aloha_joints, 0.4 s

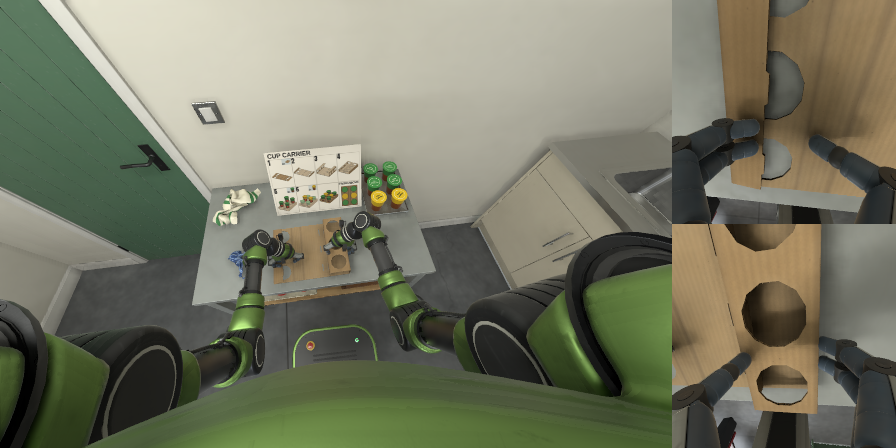R joints -9 3 84 47 -83 93, 471 -60 832, 0 12 -99, 5 -99 -12, 71, tips 0 -45 144, 12 43 145, -12 43 145. L joints 2 1 82 39 -83 86, 459 167 787, 0 3 -100, 5 -100 -3, 47, tips 0 33 129, 12 -31 131, -12 -32 131. Torso joints 727. Base. Head -6 60. Camera 96 -8 1716, 50 -5 -87, -10 -99 0
[0.028, 0.010, 1.430, 0.672, -1.453, 1.510, 0.38, 0.000, 0.033, 0.129, 0.012, -0.031, 0.131, -0.012, -0.032, 0.131, -0.164, 0.058, 1.471, 0.816, -1.452, 1.616, 0.56, 0.000, -0.045, 0.144, 0.012, 0.043, 0.145, -0.012, 0.043, 0.145, 0.727, 0.000, 0.000, 0.000, -0.104, 1.046]

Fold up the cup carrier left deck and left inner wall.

[0.192, 0.025, 1.448, 0.778, -1.601, 1.403, 0.40, 0.000, 0.033, 0.129, 0.012, -0.034, 0.132, -0.012, -0.034, 0.132, -0.182, 0.060, 1.453, 0.781, -1.433, 1.627, 0.44, 0.000, -0.030, 0.144, 0.012, 0.031, 0.144, -0.012, 0.032, 0.144, 0.726, 0.000, 0.000, 0.000, -0.106, 1.044]
